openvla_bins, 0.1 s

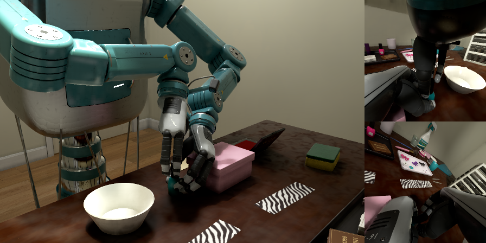R -14 88 703, -1 95 31, -14 31 -94, 33, tips 15 23 125, 21 70 125, 4 71 125. L -12 125 717, -60 79 -16, -55 -26 80, 22, tips 15 -28 124, 21 -65 126, 4 -66 125. Camera 367, 1 -95 -31

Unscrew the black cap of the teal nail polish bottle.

128 128 128 127 163 139 88 128 128 128 128 128 128 128 128 128 128 128 128 128 128 128 19 128 128 128 128 128 128 128 128 128
